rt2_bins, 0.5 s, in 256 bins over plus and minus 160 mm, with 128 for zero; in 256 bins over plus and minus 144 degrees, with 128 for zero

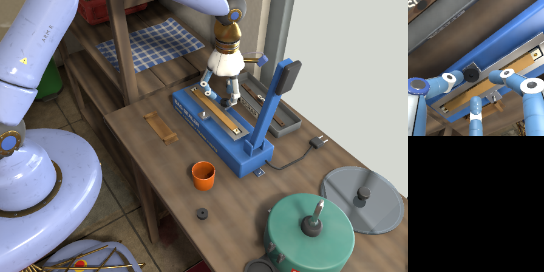R 593 -7 912, 0 1 -100, -92 -38 0, 41, tips 0 -28 146, 25 14 146, -24 14 146. Base. Camera 112 -605 1562, 39 56 -73, 82 -57 0

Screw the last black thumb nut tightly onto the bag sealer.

0 55 83 134 128 128 166 177 128 128 129 128 128 128 128 128 128 128 128 128
